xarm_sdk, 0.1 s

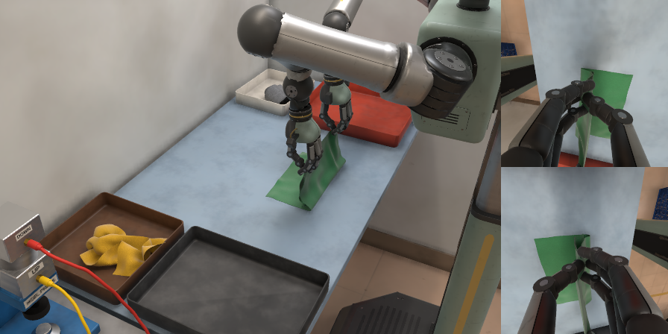R 363 -124 137, -16 1 -99, -99 2 16, 0, tips 0 -10 145, 23 -1 144, 0 9 147, -23 -2 145. L 370 115 136, -15 1 -99, 99 -2 -15, 0, tips 0 6 145, 23 6 144, 0 -11 148, -23 2 145. Base. Camera -25 1227 933, 37 -74 -56, -89 -45 0
right.set_servo_cartesian([363.3, -124.0, 136.7, 171.0, 0.2, -91.4])
right.set_gripper_position(3)
right.move_thumb(0.0, -9.5, 144.7)
right.move_index(23.0, -0.8, 144.5)
right.move_middle(0.0, 8.6, 147.1)
right.move_ring(-23.0, -2.3, 145.3)
left.set_servo_cartesian([369.7, 115.2, 136.1, -171.1, -0.3, 88.6])
left.set_gripper_position(0)
left.move_thumb(0.0, 6.1, 144.7)
left.move_index(23.0, 6.2, 144.2)
left.move_middle(0.0, -10.7, 148.0)
left.move_ring(-23.0, 1.5, 145.0)
base.move(0.0, 0.0, 0.0)

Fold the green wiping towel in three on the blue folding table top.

right.set_servo_cartesian([378.3, -123.6, 127.0, 168.7, 0.2, -91.4])
right.set_gripper_position(0)
right.move_thumb(0.0, 2.4, 139.1)
right.move_index(23.0, -1.9, 144.0)
right.move_middle(0.0, -0.1, 143.9)
right.move_ring(-23.0, -5.0, 143.2)
left.set_servo_cartesian([384.3, 114.3, 126.4, -168.8, -0.2, 88.6])
left.move_thumb(0.0, -4.4, 139.5)
left.move_index(23.0, 6.4, 144.1)
left.move_middle(0.0, -0.1, 144.4)
left.move_ring(-23.0, 4.0, 143.9)
